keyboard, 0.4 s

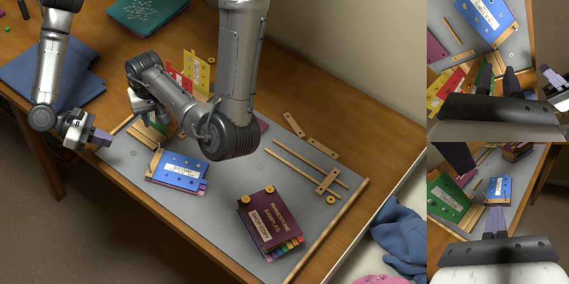R -277 1235 891, 92 37 -14, -15 0 -99, 0. L -158 1188 930, 2 100 -7, -95 -1 -32, 24. Base. Camera 2185, 0 81 58, 100 0 0

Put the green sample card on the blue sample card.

L> a10 r32 w68 k3 q25 j1
